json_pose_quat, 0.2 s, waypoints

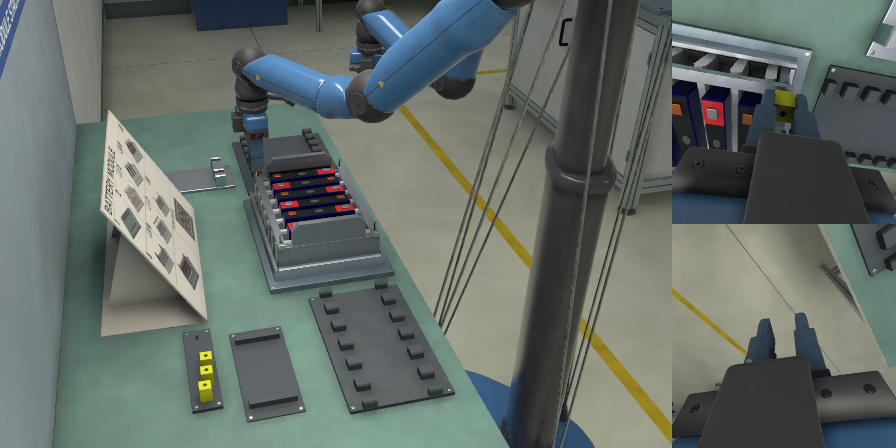R 336 -499 117, 0 0 -100, 100 -8 0, 24. L 555 -97 119, 0 0 -100, 36 -93 0, 19. Base. Camera 206 1384 895, 10 -84 -53, -99 -11 0
{"right": {"position": [0.336, -0.499, 0.117], "rotation": [0.001, -0.734, -0.679, -0.001], "gripper": 0.024}, "left": {"position": [0.555, -0.097, 0.119], "rotation": [0.001, 0.983, 0.182, 0.000], "gripper": 0.019}, "base": [0.000, 0.000, 0.000]}

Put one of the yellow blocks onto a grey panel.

{"left": {"position": [0.555, -0.097, 0.109], "gripper": 0.009}, "base": [0.000, 0.000, -0.001]}
